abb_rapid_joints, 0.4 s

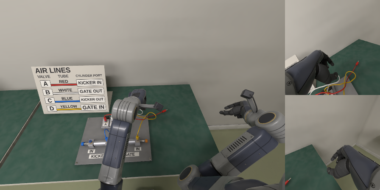R joints -4 20 55 119 11 -90 16, 443 -405 213, 47 33 -82, 57 -82 0, 14, tips 15 27 125, 15 67 126, 7 44 74, -10 40 66, -21 39 60. L joints -62 25 36 106 -18 -72 14, 505 -34 204, 24 -23 -94, -96 10 -26, 14, tips 15 -27 124, 15 -67 125, 6 -44 75, -10 -40 66, -21 -39 60. Torso joints 686. Base. Camera 112 -5 696, 68 -3 -74, -5 -100 0
T_ROB_R: MoveAbsJ [-4.5,20.4,54.6,119.0,10.5,-89.5,16.4], vmax, fine, tool0;
T_ROB_R: g_MoveTo 13.9;
T_ROB_R: Set_thumb [15.2,26.5,124.7];
T_ROB_R: Set_index [15.1,67.3,125.7];
T_ROB_R: Set_middle [6.5,43.6,73.9];
T_ROB_R: Set_ring [-9.8,40.1,66.4];
T_ROB_R: Set_little [-20.9,38.7,60.0];
T_ROB_L: MoveAbsJ [-62.1,25.2,36.4,106.0,-18.3,-71.8,14.1], vmax, fine, tool0;
T_ROB_L: g_MoveTo 13.5;
T_ROB_L: Set_thumb [14.7,-26.8,123.9];
T_ROB_L: Set_index [14.9,-66.9,125.0];
T_ROB_L: Set_middle [6.3,-43.7,74.6];
T_ROB_L: Set_ring [-10.0,-40.1,66.4];
T_ROB_L: Set_little [-21.5,-39.2,60.0];
Set_torso [685.8];
Set_base [0.0,0.0,0.0];

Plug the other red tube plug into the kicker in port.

T_ROB_R: MoveAbsJ [-4.5,20.3,54.6,119.0,10.6,-89.5,16.4], vmax, fine, tool0;
T_ROB_R: g_MoveTo 13.7;
T_ROB_R: Set_thumb [15.4,26.7,124.7];
T_ROB_R: Set_index [15.0,67.5,125.4];
T_ROB_R: Set_middle [6.5,43.7,74.1];
T_ROB_R: Set_ring [-9.8,40.2,65.9];
T_ROB_R: Set_little [-20.7,38.6,60.0];
T_ROB_L: MoveAbsJ [-62.2,37.9,37.0,83.1,-29.3,-63.0,33.7], vmax, fine, tool0;
T_ROB_L: g_MoveTo 13.7;
T_ROB_L: Set_thumb [14.5,-26.7,123.9];
T_ROB_L: Set_index [14.7,-67.2,124.9];
T_ROB_L: Set_middle [6.1,-43.9,73.9];
T_ROB_L: Set_little [-21.0,-38.8,59.6];
